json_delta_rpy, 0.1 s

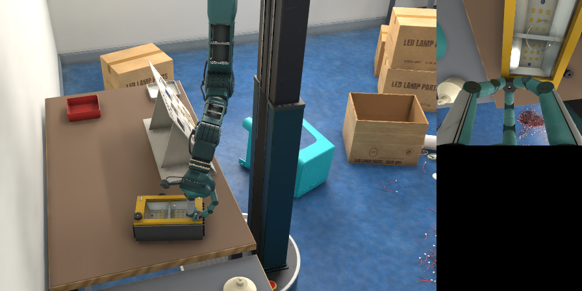R 248 379 96, 1 0 -100, -60 -80 0, 17, tips 0 -16 152, 15 9 151, -15 9 151. Base. Camera 447 1442 1117, -19 -79 -58, -97 24 0

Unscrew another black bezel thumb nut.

{"arm": {"position": {"x": 0.4, "y": 0.2, "z": 0.0}, "grip": 0.15}}
